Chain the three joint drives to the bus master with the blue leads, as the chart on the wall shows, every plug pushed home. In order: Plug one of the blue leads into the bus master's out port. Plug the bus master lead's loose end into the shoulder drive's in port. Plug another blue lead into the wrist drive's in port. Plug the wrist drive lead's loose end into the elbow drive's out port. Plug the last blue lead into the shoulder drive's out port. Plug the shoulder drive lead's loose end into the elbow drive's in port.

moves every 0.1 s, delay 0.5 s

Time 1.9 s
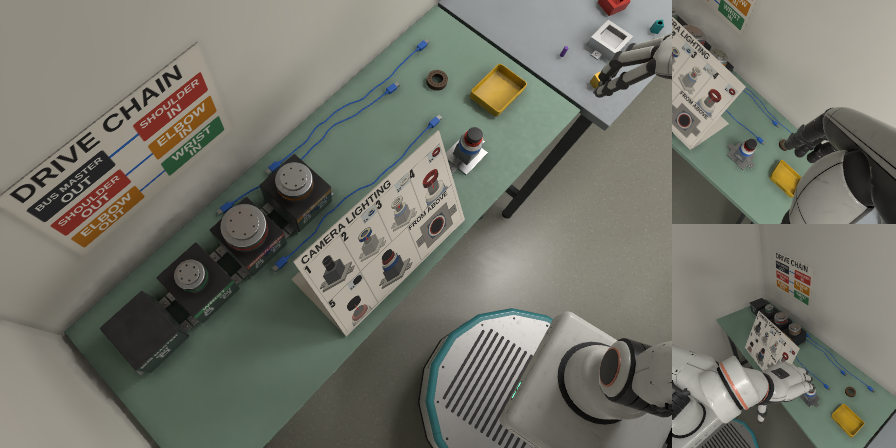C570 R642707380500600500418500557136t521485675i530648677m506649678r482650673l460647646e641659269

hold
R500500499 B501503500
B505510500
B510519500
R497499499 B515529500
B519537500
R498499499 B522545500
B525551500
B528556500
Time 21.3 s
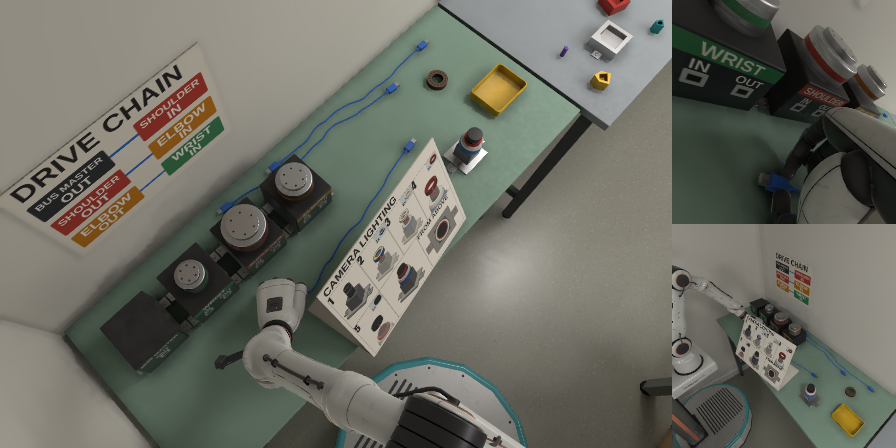C570 R465809302512599503486499599005t525548653i526583656m509564589r486561579l469559572e528667239

R485499460499490500500
R482499462499490500500
R478500465498490500500
R477501469498490500500
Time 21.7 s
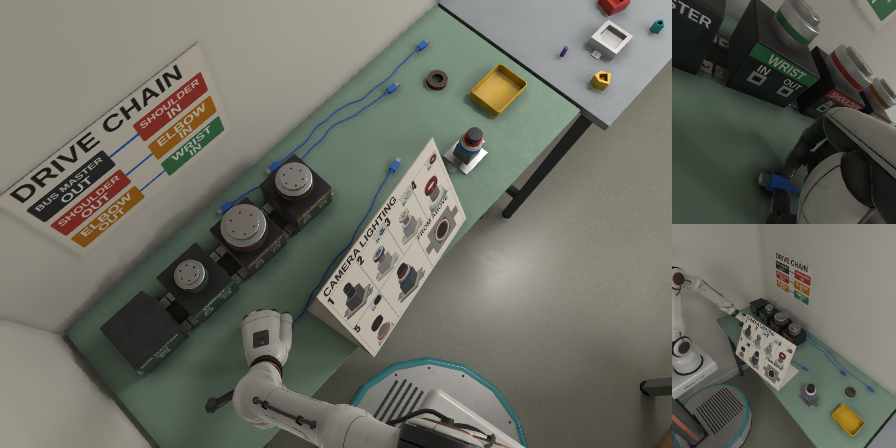C570 R458809285512599504473499596004t525548653i526583656m509564589r486561579l469559572e528666233

R478501474499492500500
R482501479499494500500
R485500485
R489499490t500504499i500495498
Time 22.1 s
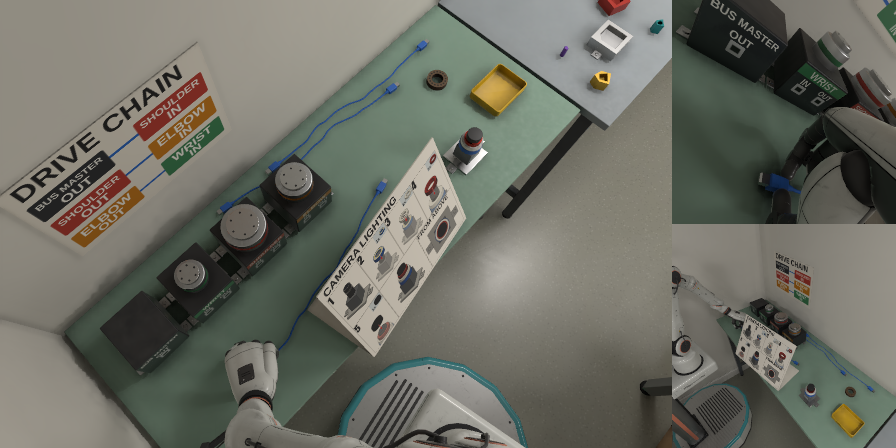C570 R450809268511599506459499591004t525548653i526583656m509564589r486561579l469559572e527666228

R494499495t500501500i500498500
Rt500499500i500501500
Rt500499500
Rt500498500i500502500
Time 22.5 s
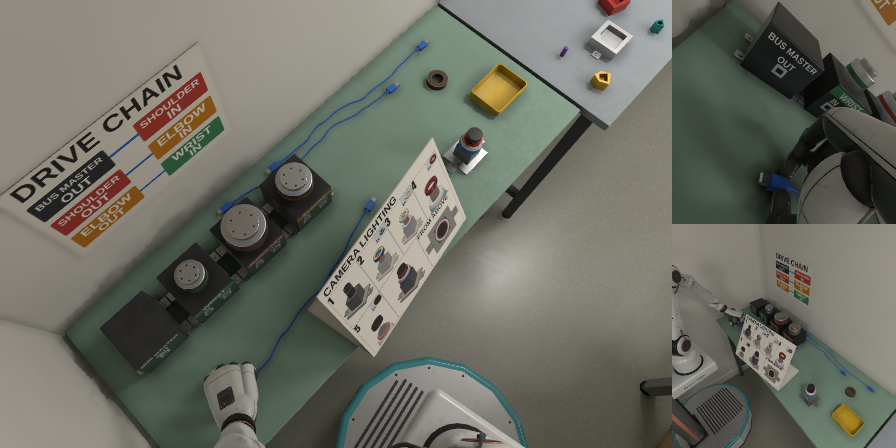C570 R441810259512599507451500587004t525548653i526583656m509564589r486561579l469559572e523668225

Rt500498500i500503500
Rt500494500i499508500m500499503r500499502l500499502
Rt500494500i499510500m500499508
Ri499510500m500499508r500497508l501497507
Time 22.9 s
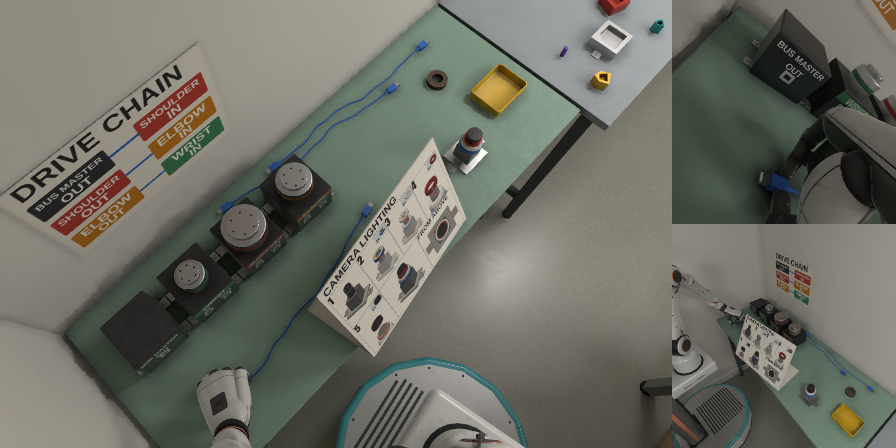C570 R439810258511599506451500587007t525546654i526584656m509564589r486561579l469559572e522668225

Rt500499501i499507500m500500509r500498506l501498504
Rm499499508r500496506l501498508
Ri499501501m499499507r500498505
R501497501l501499505
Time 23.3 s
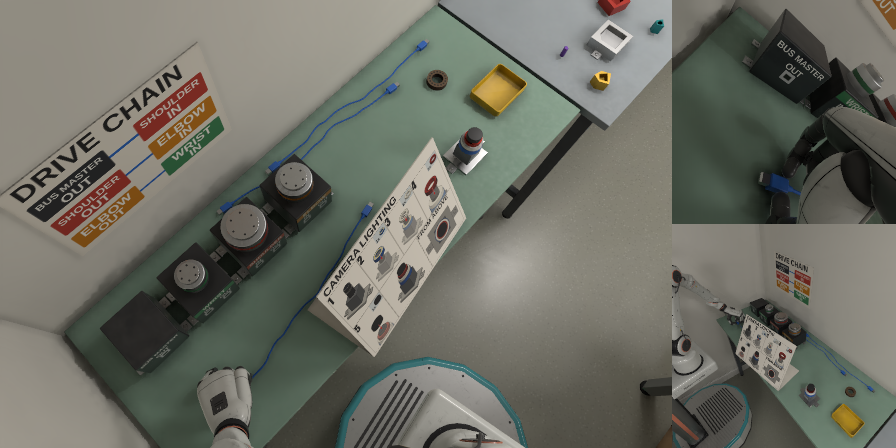C570 R439810258511599506451500587015t525541654i525591656m509563592r486560581l468558573e522668225

R502488501497500501500i499499501m500500502r500500503
R503477502494500501500i500497500r500501502l501500502
R503470504489500499500i500496500r500501502
R503469505484499499500r500501502
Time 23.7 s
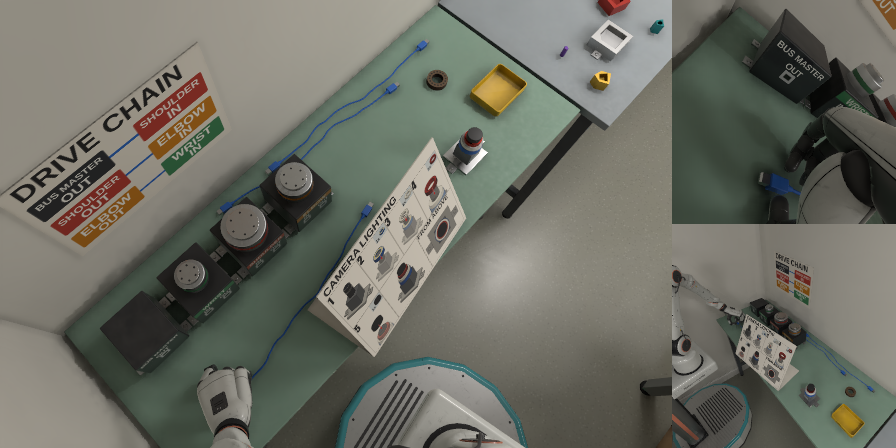C570 R439810258511599506451500587019t525540655i524597656m509562603r486556589l469555582e522668225

R503474505481497500500
R504481506481495501500
R505490507484491504500
R506497508489488508500
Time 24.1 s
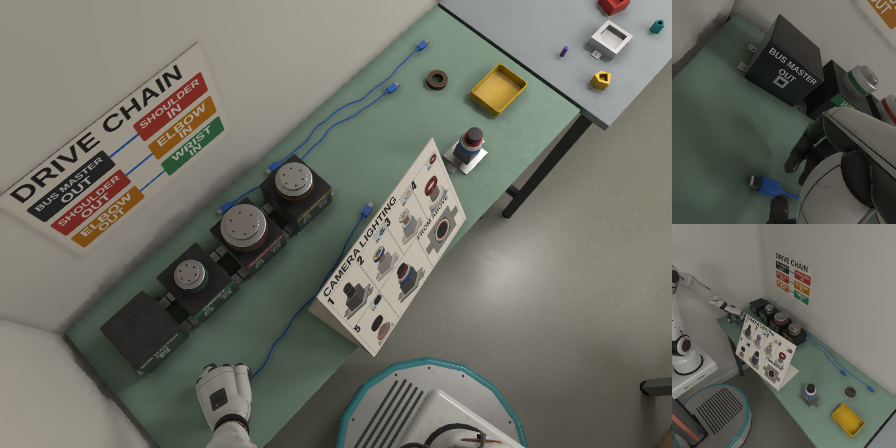C570 R440802258511599498451507587017t525540655i524595657m509562605r486557593l470555585e530665226

R505500508492488509500
R504500506493489508500
R502502504493490508500
R502503502494491508500
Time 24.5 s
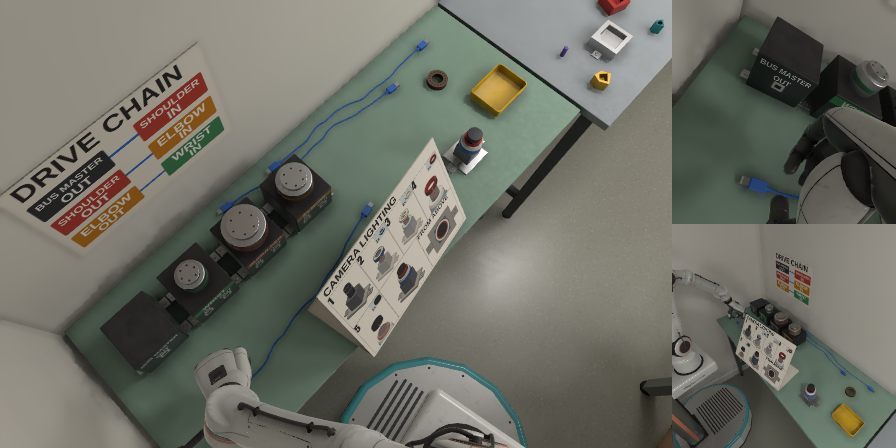C570 R441794259510596474444527578017t525540655i524594657m509562605r486557594l470555585e538663230

R502504501495493509500
R501503501496494509500
R502504501496494509500
R501504500497494510500
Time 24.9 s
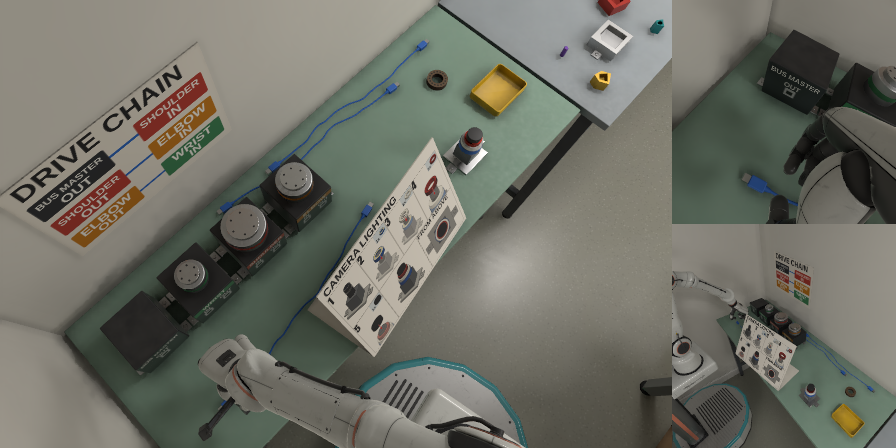C570 R442794260504593465428527564017t525540655i524594657m509562605r486557594l470555585e541662232

R501505500497495511500
R502506500496495511500
R502506500496495511500
R501504501497497509500
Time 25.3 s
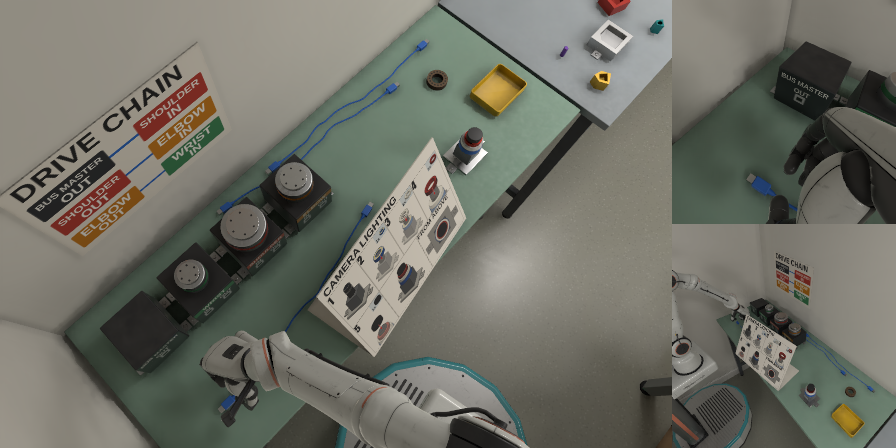C570 R442795260497591460418521554017t525540655i524594657m509562605r486557594l470555585e541662235

R500502501499499504500
R501500500
hold
hold
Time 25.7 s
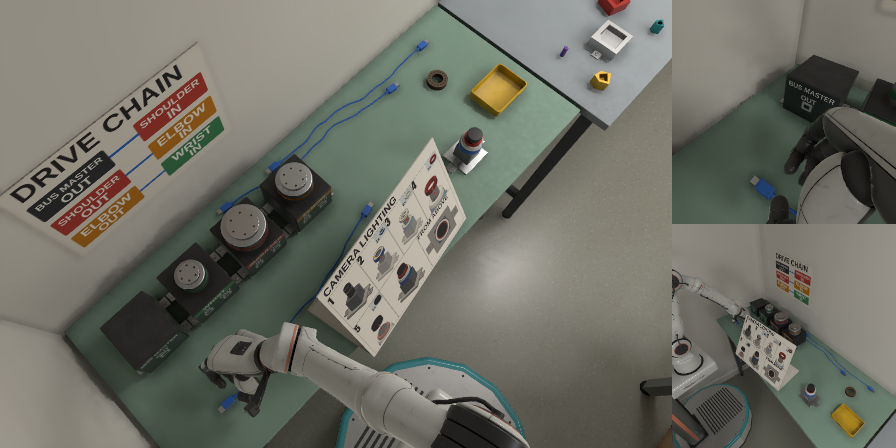C570 R442798260487588455412510546017t525540655i524594657m509562605r486557594l470555585e539664239

hold
R495509493500505500500
R491518486500510501500
R493522485500508500500
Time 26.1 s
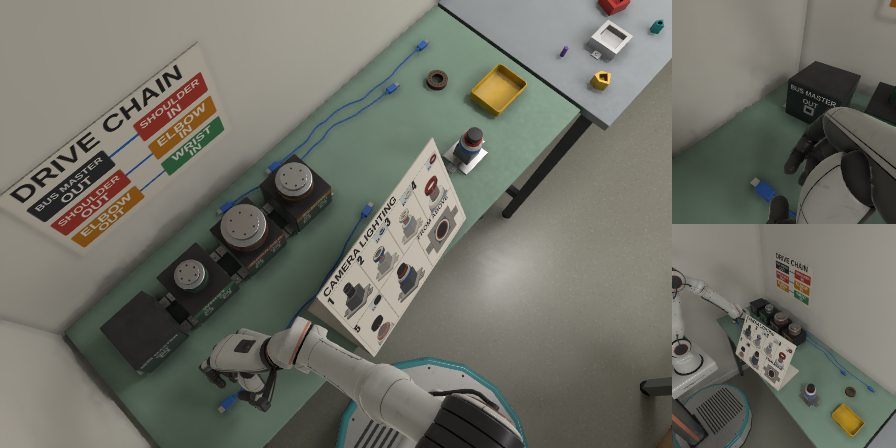C570 R441798261484588454411507545017t525540655i524594657m509562605r486557594l470555585e538664240

R496519489500505500500i501497500
R498515494t500503500i501494500
R500512498
R501506500t500504500i501494500
Ri501494500
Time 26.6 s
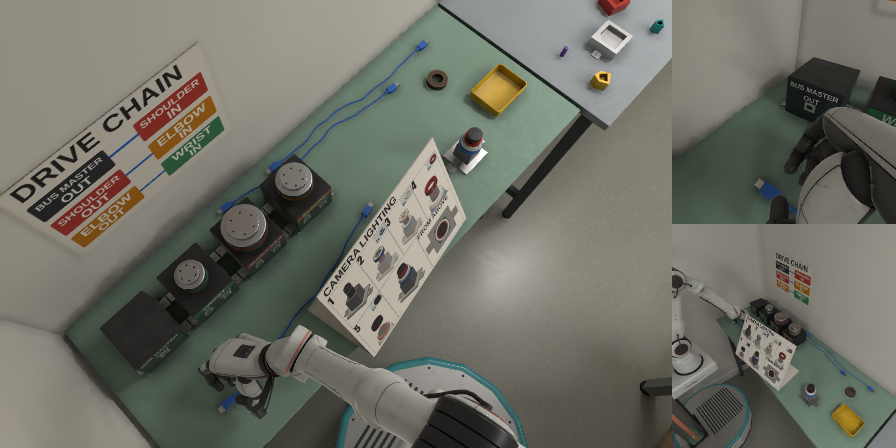C570 R438803257480587455415507552017t525540655i524594657m509562605r486557594l470555585e534665240

Rt499502500i500495500
Rt500503500i500494500
Rt500504500i500494500
Rt500504500
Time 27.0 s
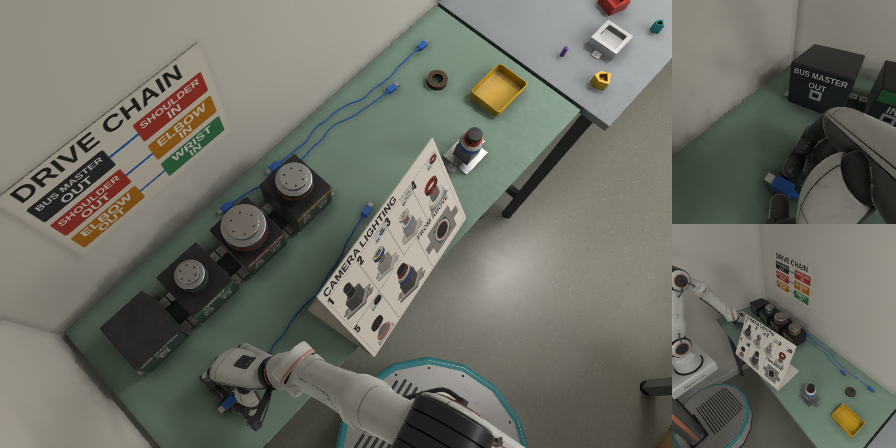C570 R437810255479587456416507554011t525543655i525589657m509562605r486557594l470555585e530667241

Rt500502498i500497498m500500499r500500499l500500499
Rt501506497i501494496m500500496r500500496l500500496
Rt501509495i502491494m500500495l501500496
R501499500t501507497i501493496m500500495r500500496l501501496
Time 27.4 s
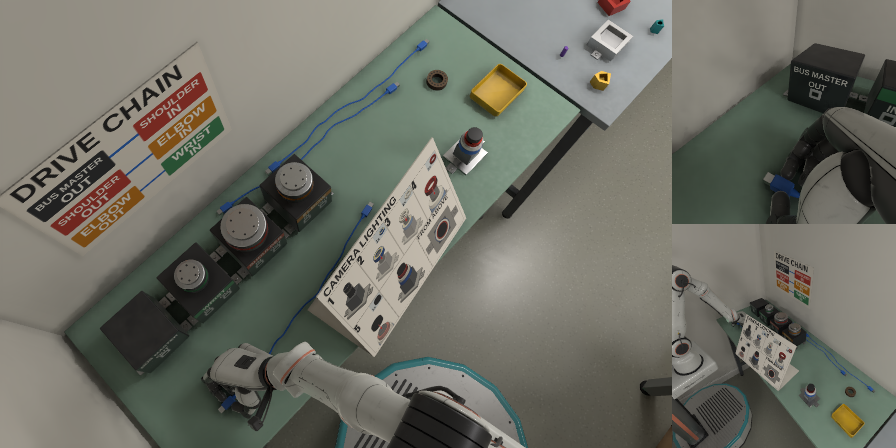C570 R437810255478587456416507554006t524546655i526583657m509562605r486557594l470555585e530667241

R501494500t501505499i501494498m500500496r500500496l501501496
R500487500t501503500i501495499m500500496r500500496
R501479500i501495498m500500496r500501496l501501497
R501476501t501504498m500500496r500501496l500501497
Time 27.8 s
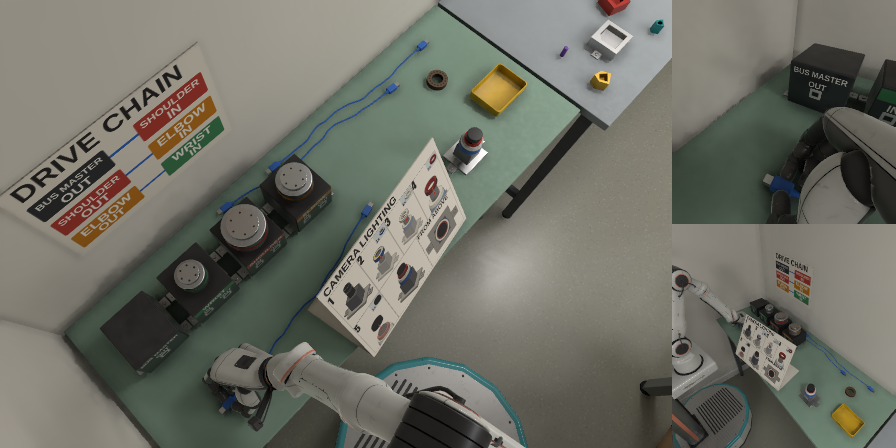C570 R437810255479587456416507554003t524547654i526581656m509562603r486557591l470555583e530667241

R502483501t501506498i501494497m500500496r499501496l500501497
R501493500i501493496m500500496r499501496l500501497
Ri501494497m500501496l500501497
Rt501504499i501495498r500502498l500501498
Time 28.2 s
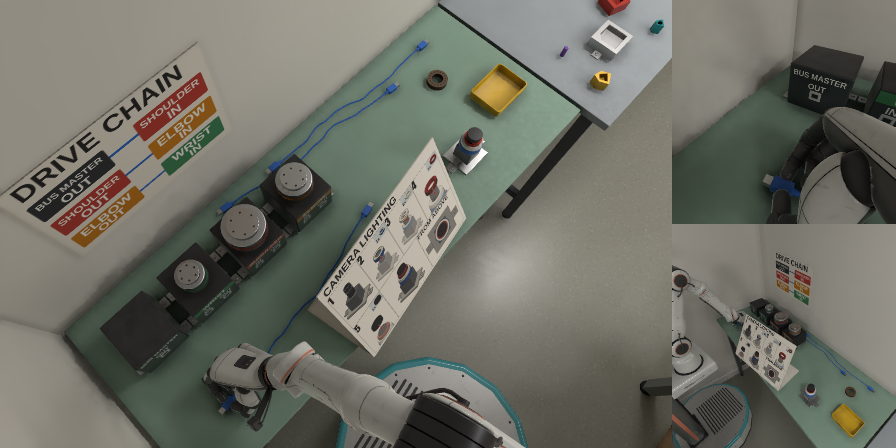C570 R437806255479587456416507555003t524547654i526581657m509562597r486557586l470556578e534665239

R501500500m500502498r500502499l500501499
Rm500501499r500502499
R501498500500500499500t501505498i501494496r499502499
R499495500500501495500t501506498i501493496
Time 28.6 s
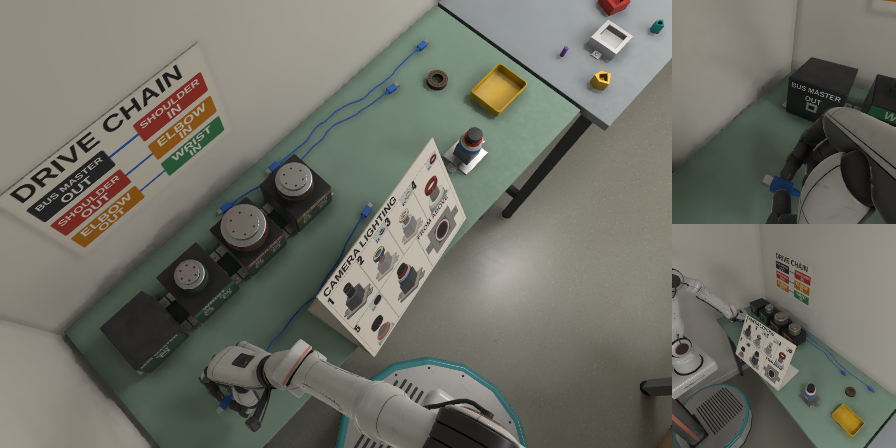C570 R438801255479587456416507555003t524547654i526581657m509562592r486558581l470558574e537664237

R498492501500502493500
R498492501500502492500t501508497i501492496
R499493502501502492500t502510497i502490495
R498492502501502492500t501512496i502488494
